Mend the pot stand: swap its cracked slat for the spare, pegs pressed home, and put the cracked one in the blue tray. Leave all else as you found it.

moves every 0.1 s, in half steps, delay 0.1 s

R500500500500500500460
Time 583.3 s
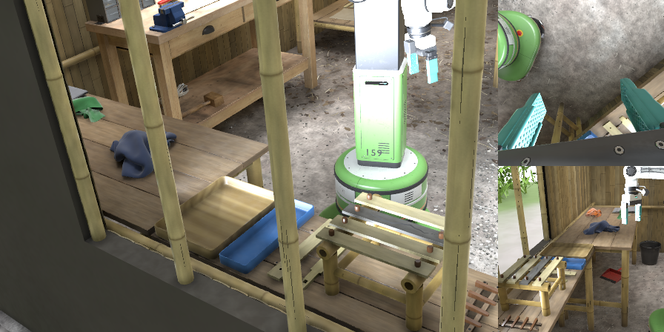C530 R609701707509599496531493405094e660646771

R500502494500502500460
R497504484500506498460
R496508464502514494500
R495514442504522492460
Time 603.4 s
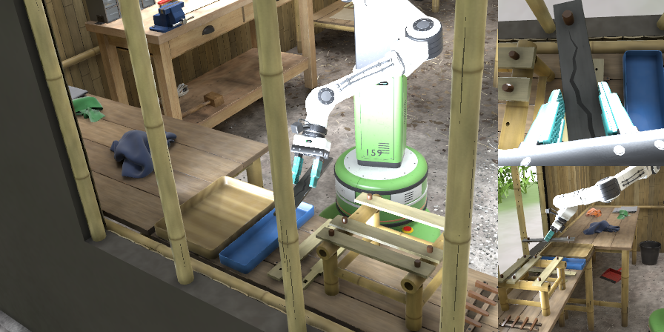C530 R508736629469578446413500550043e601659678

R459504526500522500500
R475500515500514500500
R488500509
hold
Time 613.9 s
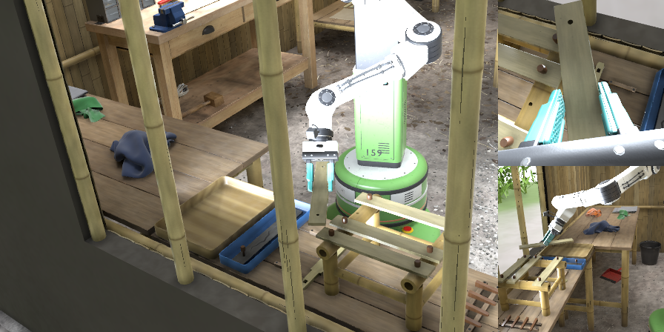C530 R523737620492578438401499512043e602662679

R566472462500460498500
R566482462500460500500
R566492462500462500500
R568496462500462500500
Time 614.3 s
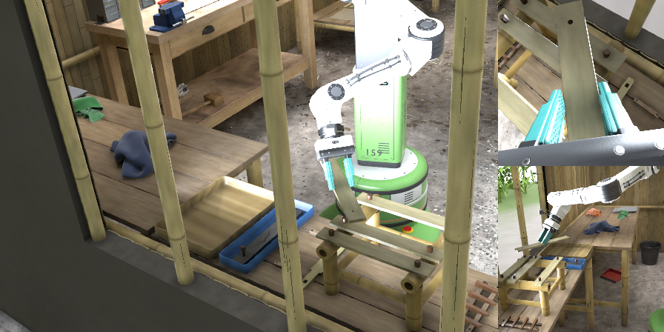C530 R537732612510578438401500483043e603660679

R568502464500462500500
R566506464500462500500
R566508462500462498500
R568510462500462498500
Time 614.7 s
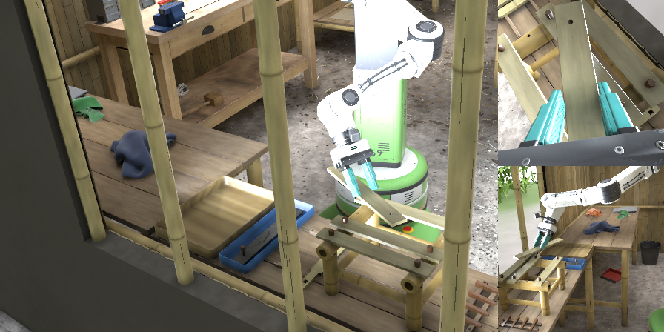C530 R551732604527578444410500456043e603661679

R570510462498462500500
R572508462498462500500
R566504462500466500500
R560504466500470500500
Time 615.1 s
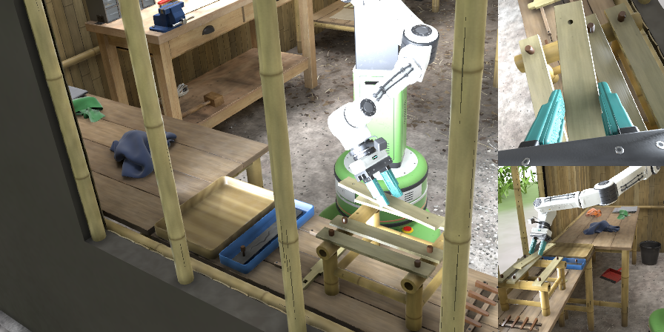C530 R566735595542578454426500433043e599663678

R545502475500478500500
R527500486500488500500
R512498493
hold
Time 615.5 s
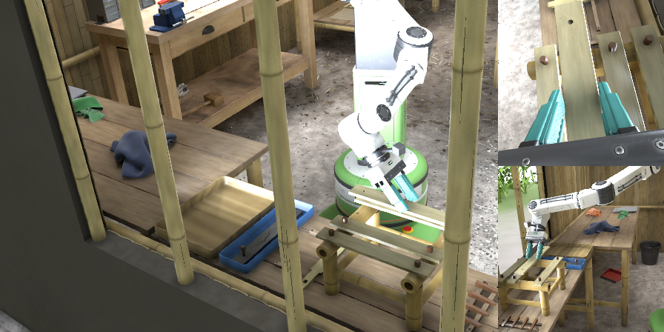C530 R575735590548578460436500423043e594663677

hold
hold
R494508504500498500500
R486518509
R479534515e486514501
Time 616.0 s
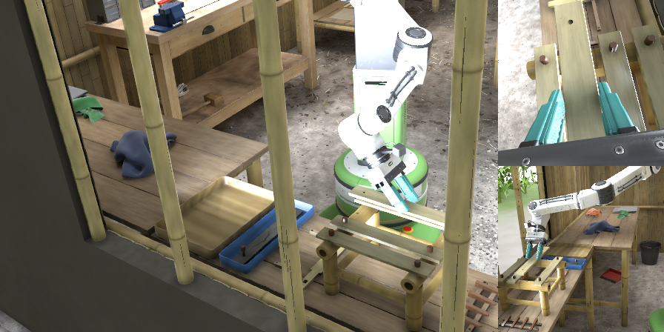C530 R574736591548578460437500423043e594664677

R479544519498500498500e484518501
R483544515
R490540509
R496534502
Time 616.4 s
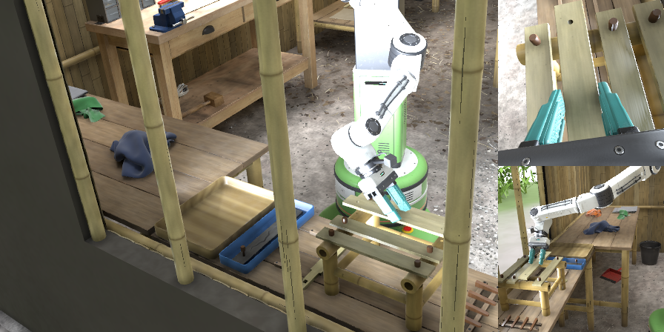C530 R570745594549577460437500423043e590668677

R498528500
R498520500
R500512500
hold
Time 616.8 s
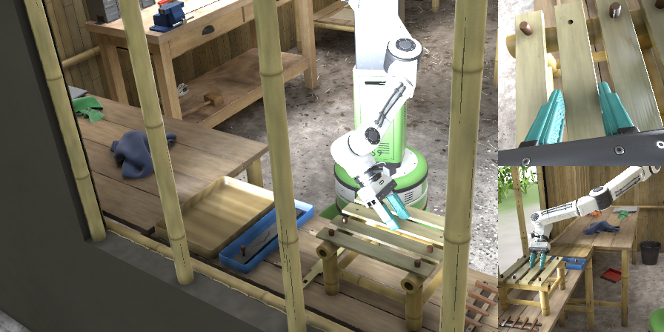C530 R570751594549577460437500423043e587671678

hold
hold
R502500502500500500514
R502500500500500500510
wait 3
